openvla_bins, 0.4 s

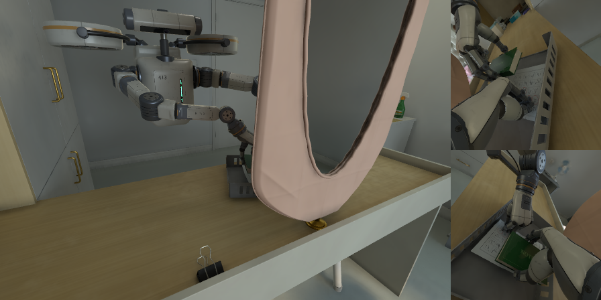R 110 44 854, 2 93 36, 100 -3 4, 67, tips 16 10 124, 24 91 126, 6 92 125, -10 42 56, -22 42 51. L 198 86 949, -5 94 32, 77 -17 62, 0, tips 16 -43 124, 25 -48 125, 7 -48 126, -10 -43 56, -22 -42 51. Camera 438, 2 -93 -36

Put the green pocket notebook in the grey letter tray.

131 147 136 128 128 128 138 128 128 128 128 128 128 128 128 128 128 128 128 128 128 128 128 128 128 128 128 128 0 128 128 128 128 128 128 128 128 128 128 128 128 128 128 128
